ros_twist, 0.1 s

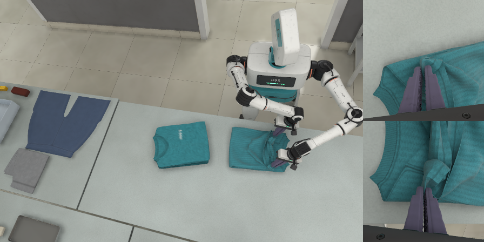R 344 44 859, 8 -33 -94, 4 -94 33, 3. L 540 55 859, 11 -42 -90, 4 -90 43, 7. Base. Camera 1095 -79 2540, -40 -25 -88, -21 96 -18

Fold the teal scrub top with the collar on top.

right_twist: {linear: {x: -0.005, y: 0.001, z: 0.000}, angular: {x: 0.00, y: 0.00, z: 0.00}}
right_gripper: {position: 0.000}
left_twist: {linear: {x: 0.000, y: 0.000, z: 0.000}, angular: {x: 0.00, y: 0.00, z: 0.00}}
left_gripper: {position: 0.007}
cmd_vel: {linear: {x: 0.000, y: 0.000}, angular: {z: 0.00}}
